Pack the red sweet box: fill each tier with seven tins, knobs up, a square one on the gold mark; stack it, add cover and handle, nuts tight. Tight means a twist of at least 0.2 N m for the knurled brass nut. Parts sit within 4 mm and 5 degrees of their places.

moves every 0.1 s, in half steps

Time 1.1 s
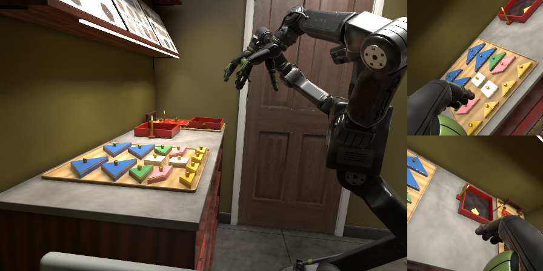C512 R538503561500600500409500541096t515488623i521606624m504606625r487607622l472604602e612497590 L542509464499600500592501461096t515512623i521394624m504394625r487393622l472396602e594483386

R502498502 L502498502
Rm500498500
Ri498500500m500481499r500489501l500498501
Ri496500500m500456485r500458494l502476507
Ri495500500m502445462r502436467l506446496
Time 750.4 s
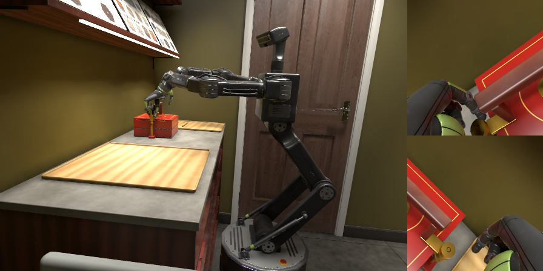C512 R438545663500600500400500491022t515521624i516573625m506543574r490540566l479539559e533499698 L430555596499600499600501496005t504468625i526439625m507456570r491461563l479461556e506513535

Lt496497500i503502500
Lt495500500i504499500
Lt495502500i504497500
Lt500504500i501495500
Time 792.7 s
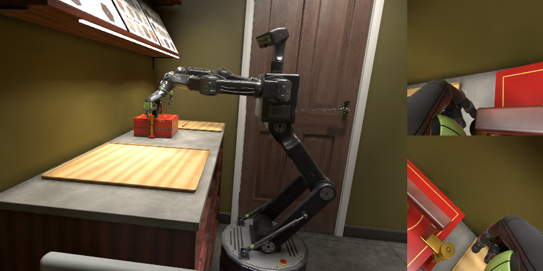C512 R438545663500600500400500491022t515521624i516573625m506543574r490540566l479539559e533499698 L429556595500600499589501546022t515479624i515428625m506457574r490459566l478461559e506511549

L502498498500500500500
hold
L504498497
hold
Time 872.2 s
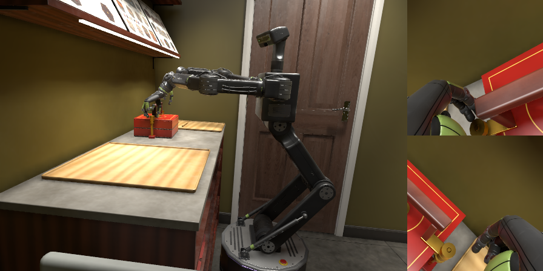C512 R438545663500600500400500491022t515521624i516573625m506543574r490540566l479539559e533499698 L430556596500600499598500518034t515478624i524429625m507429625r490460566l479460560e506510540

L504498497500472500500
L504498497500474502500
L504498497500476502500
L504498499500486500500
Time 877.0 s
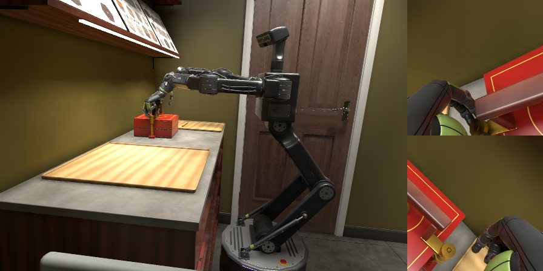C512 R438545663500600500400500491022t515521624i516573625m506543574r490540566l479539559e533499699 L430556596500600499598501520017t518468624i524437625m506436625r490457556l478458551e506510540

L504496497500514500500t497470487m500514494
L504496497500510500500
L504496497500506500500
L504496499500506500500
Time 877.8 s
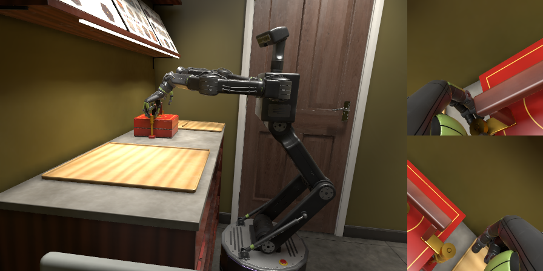C512 R438545663500600500400500491022t515521624i516573625m506543574r490540566l479539559e533499699 L430556596500600499600500510017t518468624i524437625m507436625r490457556l478458551e506510538

L504496497500506500500
L504496497500506500500
L504496497500506502500
L504496497500506502500t495470487
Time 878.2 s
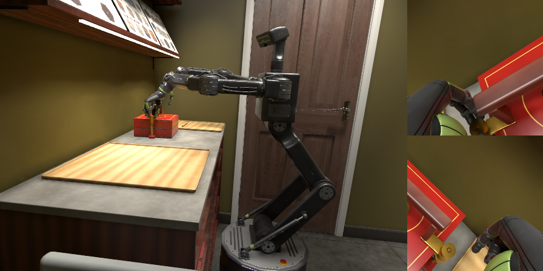C512 R438545663500600500400500491022t515521624i516573625m506543574r490540566l479539559e533499699 L430556596499600499600501505017t518468624i524437625m507436625r490457556l478458551e506510537

L504496497500506500500
L502496498500510500500
L502496498500514500500
L504496497502514500500
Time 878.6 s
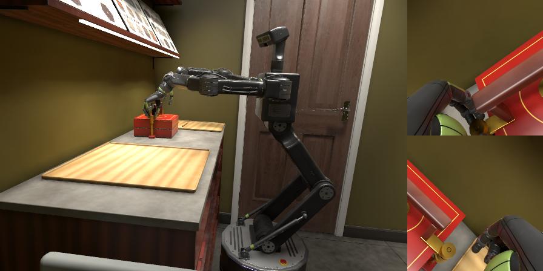C512 R438545663500600500400500491022t515521624i516573625m506543574r490540566l479539559e533499699 L430556596499600499600501498017t517468624i524437625m507436625r490457556l478458551e506511535

L504496497502514500500
L502496498500516500500
L502496498500516500500
L504496497500516500500
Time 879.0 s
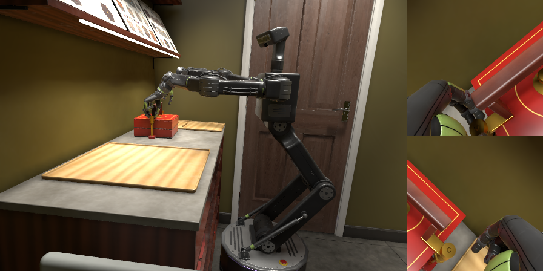C512 R438545663500600500400500491022t515521624i516573625m506543574r490540566l479539559e533499699 L430556596500600499599500488017t517468624i524437625m507436625r490457556l478458551e506511534

L504496497500514500500
L502496498500514500500
L504496497500514500500t494470487m499515493
L504496497500514502500
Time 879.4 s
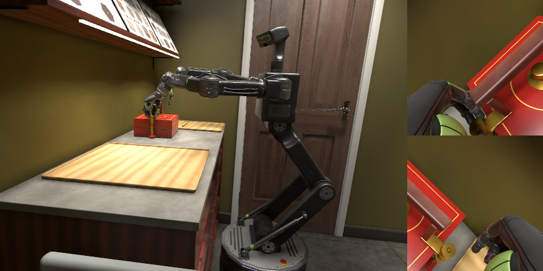C512 R438545663500600500400500491022t515521624i516573625m506543574r490540566l479539559e533499699 L430556596499600499598500479017t517468624i524437625m507436625r490457556l478458551e506512532

L502496500502514500500
Re497502496 L504496497502514500500e500496498
L504496497500512500500
L502496498500510500500
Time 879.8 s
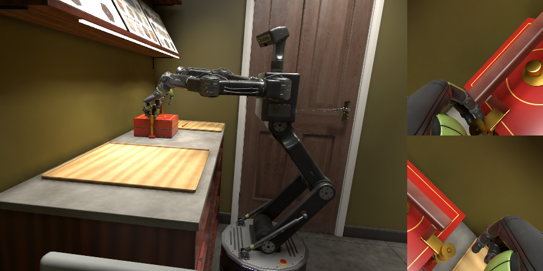C512 R438545663500600500400500491022t515521624i516573625m506543574r490540566l479539559e533499699 L430556596499600499595500470017t517468624i524437625m506436625r490457556l478458551e506512531

hold
L504496497500506500500
hold
L504496499500504500500
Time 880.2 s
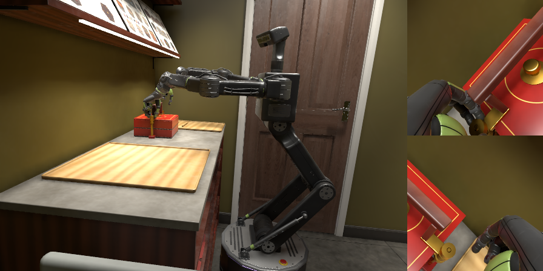C512 R438545663500600500400500491022t515521624i516573625m506543574r490540566l479539559e533499699 L430556596500600499595500468017t517468624i524437625m506436625r490457556l478458551e506512530

L504496499500504502500
L504496497500506502500
L502496498500506500500
Lt493470487
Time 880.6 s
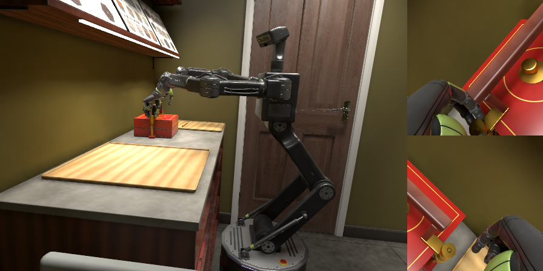C512 R438545663500600500400500491022t515521624i516573625m506543574r490540566l479539559e533499699 L430556596499600499594500465017t517468624i524437625m506436625r490457556l478458551e506512530

L502496498500504500500
L502496498500506500500
hold
L502496498502504500500
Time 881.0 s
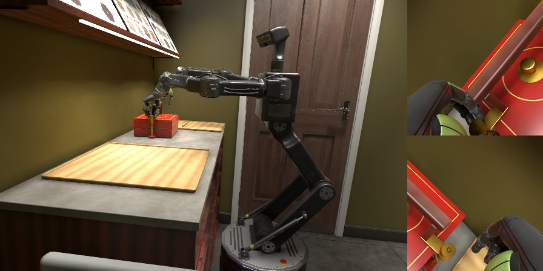C512 R438545663500600500400500491022t515521624i516573625m506543574r490540566l479539559e533499698 L430556596499600499593500463017t516469624i524437625m506436625r490457556l478458551e506512530

L504496497502504500500
L504496497500504500500
L502496498500504500500
L502496498500504502500
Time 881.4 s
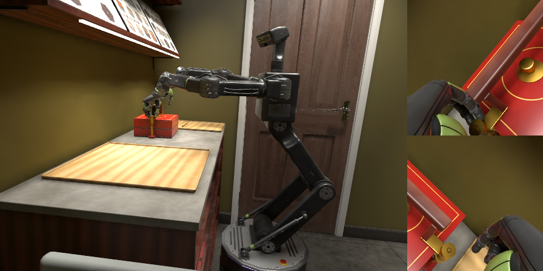C512 R438545663500600500400500491022t515521624i516573625m506543574r490540566l479539559e533499698 L430556596500600499592500462017t516469624i524437625m506436625r490457556l478458551e506512530

L504496497500506502500
L504496497500506500500t492470486i498514495m500514494
L502496498500506500500
L502496498500506500500
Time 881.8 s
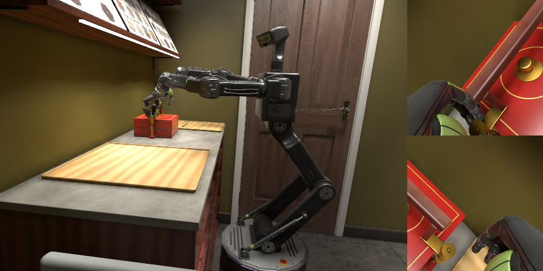C512 R438545663500600500400500491022t515521624i516573625m506543574r490540566l479539559e533499698 L431556596499600499591500459017t516469624i524437625m506436625r490457556l478458551e506513530

hold
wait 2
Rt500496501i500505501m500500504
Rt499486502i501513502m499501519
Rt500476501i504524501m498528544
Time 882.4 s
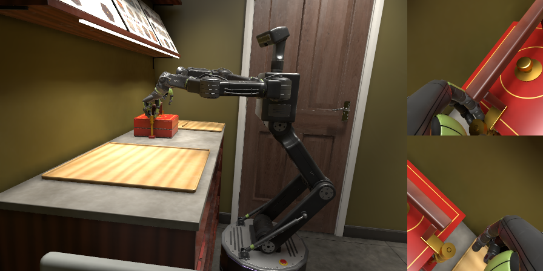C512 R438545663500600500400500491026t515519625i516576626m506543577r490540566l479539559e533499698 L431556596499600499591500458017t516469624i524437625m506436625r490457556l478458551e506513530

Rt500474499i506523499m500552545
Rt500480497i506518497m501554529
Ri505510498m502538508
Rm501519500
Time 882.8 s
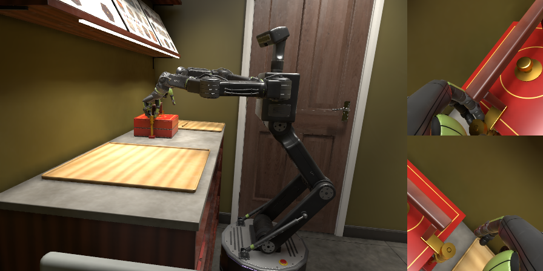C512 R438545663500600500400500491096t515490624i523604625m506598626r490540566l479539559e532499698 L431556596499600499591500458017t516469624i524437625m506436625r490457556l478458551e506513530

hold
Rt500505501i500495501m500494499
R501498496t500511501i500488501m500489500
R501500494500498500500t500515501m500488500
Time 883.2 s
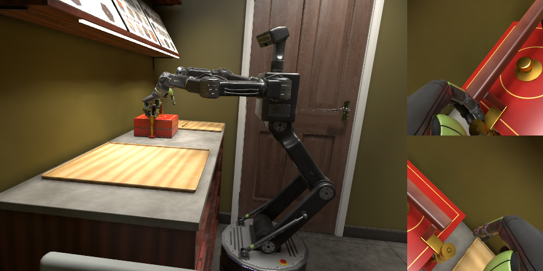C512 R438545663500600500400500491090t515493624i523599627m506599625r490540566l479539559e532499698 L431556596499600499591500458017t516469624i524437625m506436625r490457556l478458551e506513530

R498502490500496500500t500512500m500488500
R496502489500494500500t500511500i500493499m500488500
R495504487500492500500t500512500i500491499m500488500
R497504484500492500500t500513500i500490500m500488500
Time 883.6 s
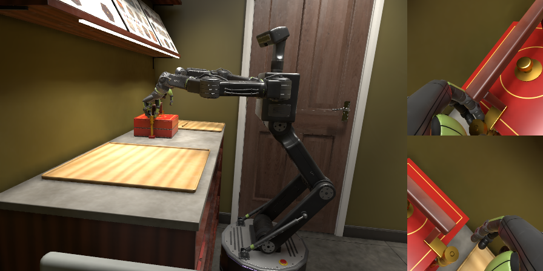C512 R437546661500600500401500487062t515509624i524587626m506584625r490540566l479539559e531500697 L431556596499600499591500458017t516469624i524437625m506436625r490457556l478458551e506513530

R497506486500494500500t500511500i500489500m500489500
R495506487500494500500t500502500i500489500m500495500
R496506489500492500500t500502500i500495500m500497500
R498506488500492502500t500499500
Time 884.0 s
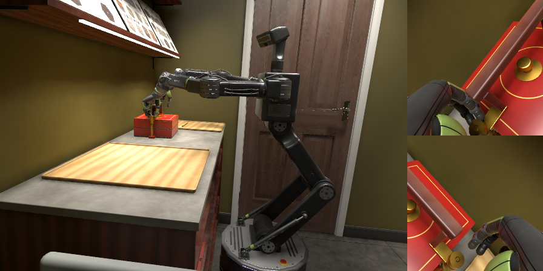C512 R436548659501600500402501481043t515517625i524575625m506575625r490540566l479539559e530501695 L430556596499600499591500458017t516469624i524437625m506436625r490457556l478458551e506513530

R498508488500492502500t501505499i500499499m500497499r500500499
R500510488500492500500t500503500i500498500m500499500r501500500
R500510488500492500500t500504500i500497500m500498500
R498508490500494500500t500499500i500501500m500501500r500500501
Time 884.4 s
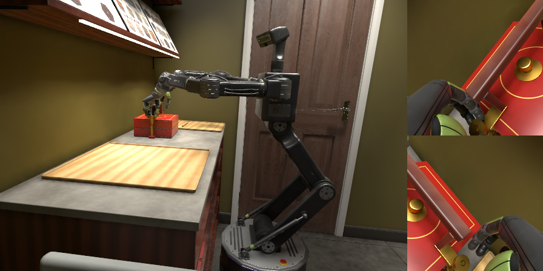C512 R435550656500600500403500475037t515521624i524573625m506573625r490540566l479539559e529503694 L431556596499600499591500458017t516469624i524437625m506436625r490457556l478458551e506513530

R499508492500494500500t500499500i500499500
R501508496500494500500t500499500i500501500m500501500
R504508497i500499500
R502506498500498500500
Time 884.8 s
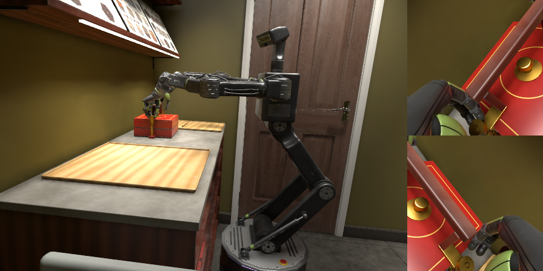C512 R435552656500600500404500472039t515520624i524573625m506574625r490540566l479539559e528505693 L431556596499600499591500458017t516469624i524437625m506436625r490457556l478458551e506513530

R502506498
R502506498500496502500
R504508497
R504506499500498500500
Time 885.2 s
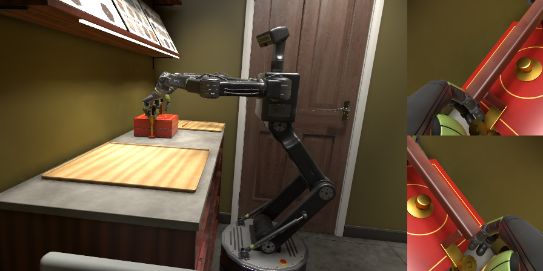C512 R434554655500600500405500470038t515520624i524573625m506574625r490540566l479539559e528506694 L431556596499600499591500458017t515469624i524437625m506436625r490457556l478458551e506513530

R504504499
R502502498
R502502498
R504500497500498500500
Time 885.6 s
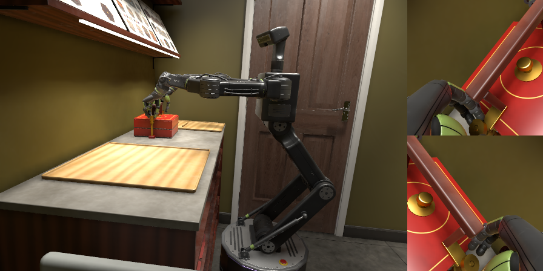C512 R434556656500600500405500469038t515520624i524573625m506574625r490540566l479539559e528507693 L430556596499600499591500458017t516469624i524437625m506436625r490457556l478458551e506513530

hold
hold
R502498500
hold
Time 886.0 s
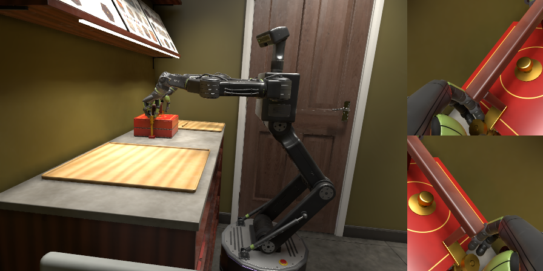C512 R435556656500600500405500468038t515520624i524573625m506574625r490540566l479539559e528507694 L430556596499600499591500458017t515469624i524437625m506436625r490457556l478458551e506513530

Rt500505500i500496500m500496500
hold
Ri500496500m500495500
Rt500504500i500496500m500495500
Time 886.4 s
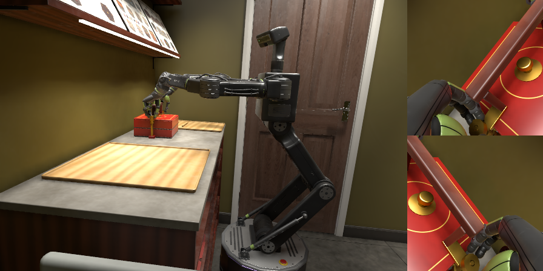C512 R435556656500600500405500468029t515525624i524569625m506569625r490540566l479539559e528507693 L430556596499600499591500458017t515469624i524437625m506436625r490457556l478458551e506513530

Rt500504500i500496500
Rt500504500i500496500m500495500
Rt500504500i500496500m500495500
Rt500499500i500496500
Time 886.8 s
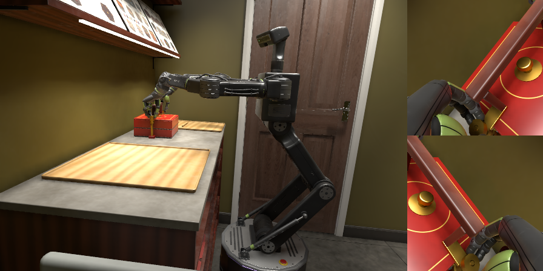C512 R435556656500600500405500468021t515528625i524565626m506563625r490540566l479539559e528507693 L430556596499600499591500458017t515469624i524437625m506436625r490457556l478458551e506513530

Ri500501500m500495500
Rt500507498i499497499m500498499r500500499
R504498497t502519494i499491497m500493496r500500497l500500498
Rt502523493i499489497m499491495l501500497
Rr500500497
Rm499491496r500500497l501501498
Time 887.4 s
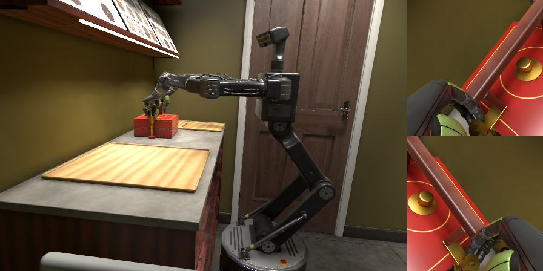C512 R435556656500600500405500469017t515530624i524564625m506561624r490540563l479539557e528507694 L430556596499600499591500458017t515469624i524438625m506436625r490457556l478458551e506513530

Rt502521493i498489496m500491496r500500497l501500498
Ri498488496r500500497l500500498
Rt503522492m500490496r500500497l500500498
Rt503523492l500500498
Ri498488496r500501497l500501498
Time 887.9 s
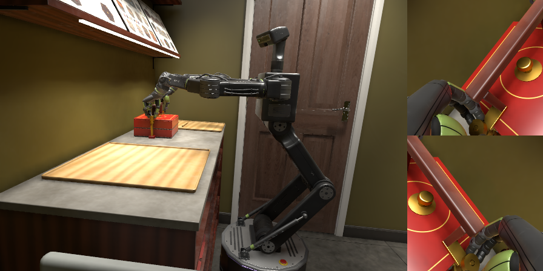C512 R435556656500600500405500469017t515530624i524563625m506561624r490540559l479540553e528507694 L430556596499600499591500458017t515469624i524438625m506436625r490457556l478458551e506513530

Rt503524491i498487496l500501498
R504496497500504500500t503525491
R504496497500510500500m500490495r500501499l500501499e497490494 Lt492470486
R502498498502512500500t503527490i497485495m500488495l500501499
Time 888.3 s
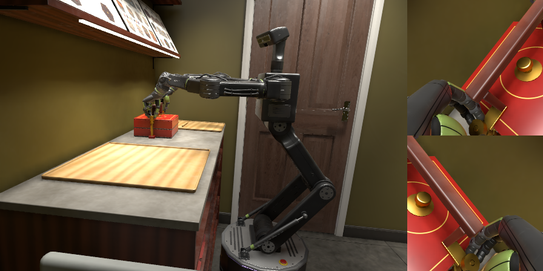C512 R435556656500600500404500473017t514530624i524563625m506561625r490541557l478541551e528506694 L430556596499600499591500458017t515469624i524438625m506436625r490457556l478458551e506513530

R502496498502512502500t504527489r500501499 L504496497
R502496498500514500500t505528489r499501499
R502496498500516500500t506529488m499487494
R502496498500518500500
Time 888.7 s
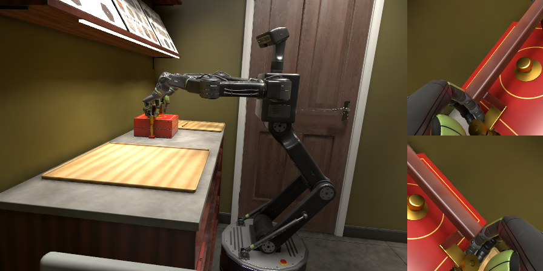C512 R435556656500600500401500483017t513530624i523563625m506561625r490542556l478542551e528504693 L431556596499600499591500458017t514469624i524438625m506436625r490457556l478458551e506513530

R504496497500520500500
R502496498500520500500
R502496498500520500500
R502496498502522502500
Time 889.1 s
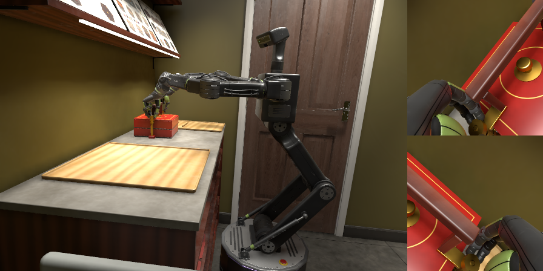C512 R435556656500600499400500498016t513531624i523563625m505561625r490542556l478542551e528503692 L431556596499600499591500458017t514469624i524438625m506435625r490457556l478458551e506513530

R502496498502524502500
R504496497500524500500
R502496498500522500500
R502496498500522500500
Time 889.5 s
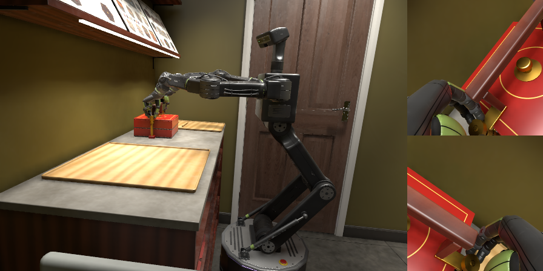C512 R434556656500600500401500513016t513531624i523563625m505561625r490542556l478542551e527501691 L431556596499600499591500458017t514469624i524438625m506435625r490457556l478458551e506513530

R502496498500524500500 Lt495471487
R504496497500524500500e488490480
R504496499502524500500
R504496499502522500500t509529488i498485494r500501500
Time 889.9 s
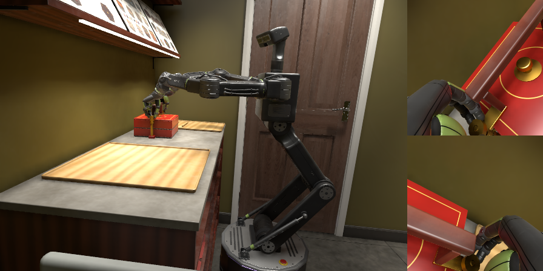C512 R434556656500600500405500532016t512531624i523563625m505561625r490542556l478542551e526499688 L431556596499600499591500458017t514469624i524438625m506436625r490457556l478458551e506513530

R504496499500522500500
R502498500500520500500
R502496498500518500500
R502496498500514500500
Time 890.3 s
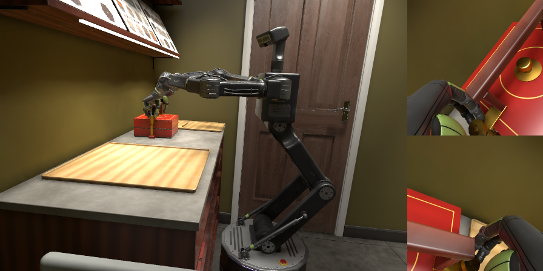C512 R434556656500600500410500543016t513531624i524563625m505561625r490543556l478542551e524499685 L431556596499600499591500458017t514469624i524438625m506435625r490457556l478458551e506513530

R502496498500510500500
R504496497502506500500
R504496497502506500500
R504496497500506500500
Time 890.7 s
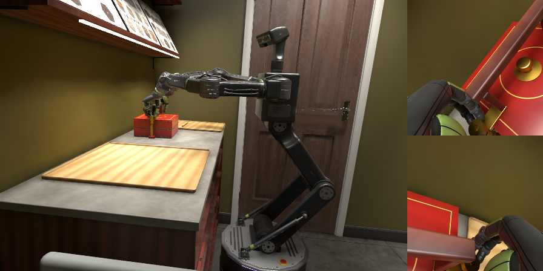C512 R434556656500600500413500549016t513531624i524563625m505561625r490543556l478542551e524499684 L431556596499600499591500458017t514469624i524438625m506436625r490457556l478458551e506513530

R504496497500506500500
R502496498500506500500
R502496498500506500500t510529488i497484494m501488494 Lt496470487
R504496499500506500500
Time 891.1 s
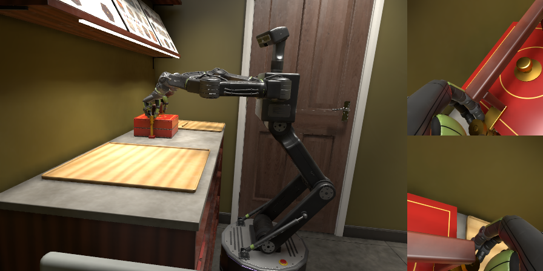C512 R434556656500600500414500552016t512531624i524563625m505561625r490543556l478542551e523499683 L431556596499600499591500458017t514469624i524438625m506435625r490457556l478458551e506513530

R504496499500506500500
R502496498500506500500
R502496498500506500500
R504496497500508500500
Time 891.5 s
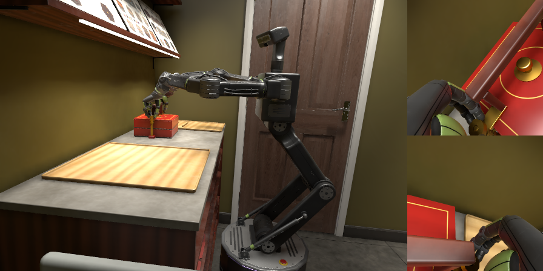C512 R435556656500600500417500555017t513531624i524563625m507562625r490543556l478542551e523499682 L431556596499600499591500458017t514468624i524438625m506435625r490457556l478458551e506513530

R504496497500510500500t511529488
hold
hold
Rt509523492i498488496m499490496
R502496498500500500500t503508498i499496499m499497499
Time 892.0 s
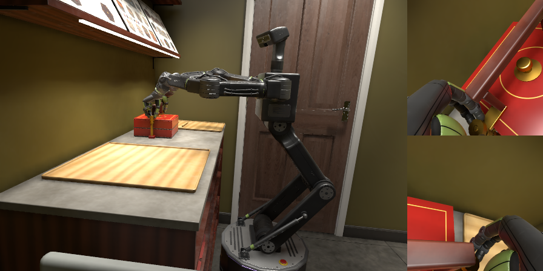C512 R435556656500600500419500558017t513531624i524563625m507562625r490543556l478542551e522499681 L431556596499600499591500458017t514469624i524438625m506435625r490457556l478458551e506513530

R502496498500490500500t500499500i500501500m500501500
R502496498500480502500t500497500i500503500m500503500 Lt497471487i497514494
R504498497500474502500t500496500i500505500m501505500e507498517
R504498497500470500500t502492500i500509500m500509500r500499502l500498504
